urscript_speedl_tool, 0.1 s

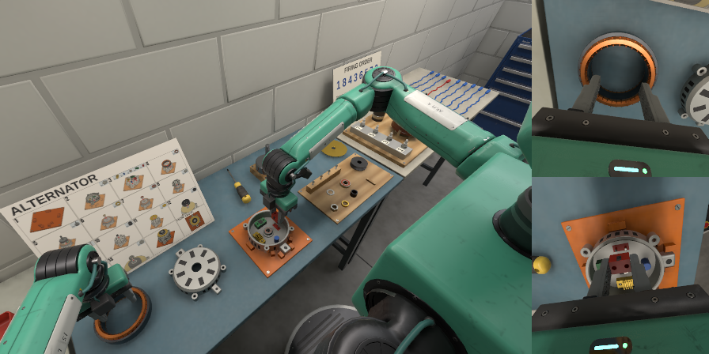R 40 631 457, 0 100 0, 64 0 -77, 27. L -348 638 195, 0 100 0, 77 0 64, 56. Base. Camera 700, 1 71 70, 100 -1 0

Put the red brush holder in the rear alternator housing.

speedl(in_tool([0.000, 0.000, 0.000, 0.00, 0.00, 0.00]), a=5) # right
rq_move(254) # right
speedl(in_tool([0.000, 0.000, 0.000, 0.00, 0.00, 0.00]), a=5) # left
rq_move(125) # left
set_base([0.000, 0.000, 0.00])
